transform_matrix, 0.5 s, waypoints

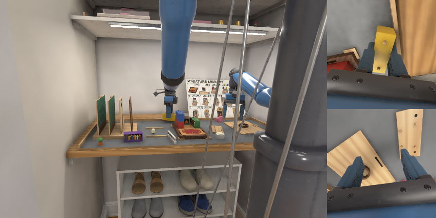R 451 -191 92, -1 0 -100, 37 93 0, 75. L 632 124 55, 0 0 -100, 91 -42 0, 29. Base. Camera -384 322 328, 96 -15 -22, -15 -99 2
right matrix: -0.928 0.373 -0.007 0.451 0.373 0.928 -0.002 -0.191 0.006 -0.005 -1.000 0.092; gripper: 0.075
left matrix: 0.421 0.907 0.001 0.632 0.907 -0.421 -0.001 0.124 -0.001 0.001 -1.000 0.055; gripper: 0.029
base: 0.000 0.000 0.000

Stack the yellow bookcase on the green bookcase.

right matrix: -0.928 0.372 -0.006 0.451 0.372 0.928 -0.003 -0.191 0.004 -0.005 -1.000 0.092
left matrix: 0.202 0.979 0.001 0.624 0.979 -0.202 0.001 0.100 0.001 0.000 -1.000 0.087; gripper: 0.025
